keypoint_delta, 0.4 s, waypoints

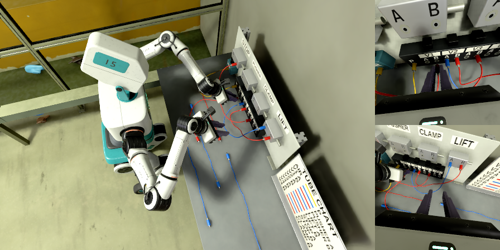R 129 1009 471, 61 75 25, 39 0 -92, 33. L 221 1166 737, 65 74 18, 27 0 -96, 14. Base. Camera 2109, -3 90 44, 100 3 0

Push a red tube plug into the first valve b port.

R500500500 L501510502497500510506500483 B500500500
